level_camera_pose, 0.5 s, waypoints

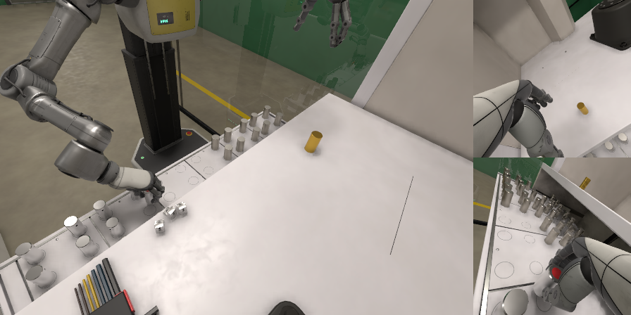R -215 625 398, 8 100 5, 99 -8 14, 26, tips 15 31 133, 25 74 136, 7 73 135, -11 69 131. L 235 168 649, 0 100 0, -73 0 68, 104, tips 9 10 133, 25 -112 135, 6 -113 135, -11 -113 131. Camera 1378, 9 72 69, 99 -12 0
R446656349508600505599492514026t500500500i500500500m500500500r500500500 L559542412500600500427500568104t500500500i500500500m500500500r500500500

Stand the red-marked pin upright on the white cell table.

R446650350508600505599492514011t504539482i497473490m499486495
